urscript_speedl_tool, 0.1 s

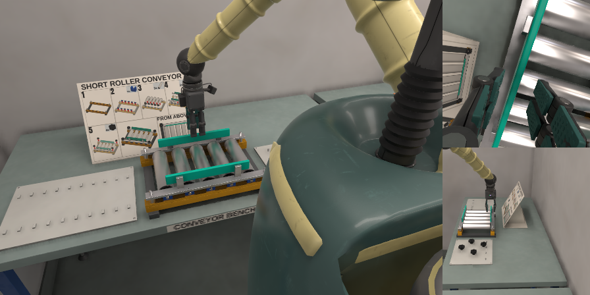R -96 519 889, 1 100 1, 29 0 -96, 42. Base. Camera 659, -1 56 83, 100 2 0

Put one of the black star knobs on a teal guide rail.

speedl(in_tool([0.210, 0.108, -0.074, 0.01, 0.00, -0.41]), a=5)
rq_move(143)
set_base([0.000, 0.000, 0.00])
